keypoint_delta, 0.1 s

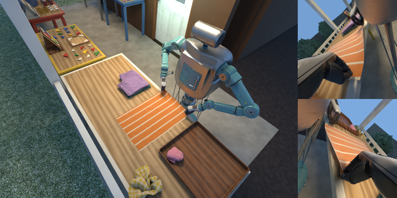R 185 1131 1059, -1 100 -4, -14 -4 -99, 0, tips 16 39 125, 21 47 125, 5 45 123. L 400 1144 785, -11 99 1, 98 11 -15, 0, tips 12 -51 119, 20 -50 123, 3 -53 123. Base. Camera 1970, 3 77 64, 100 -4 0

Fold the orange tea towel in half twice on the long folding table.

R500500500t502528487i498484492m500495497 L522501508501504500443486497t503528505i500480503m500483502 B500500500
